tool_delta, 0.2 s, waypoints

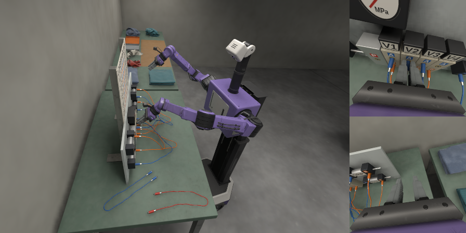R -151 651 1403, -73 67 -10, -14 0 99, 28. L -171 813 907, -73 67 -10, -14 0 99, 10. Base. Camera 954, 5 64 77, 100 -8 0

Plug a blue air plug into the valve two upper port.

R499500499500500500500 L500500498500501500490 B500500500
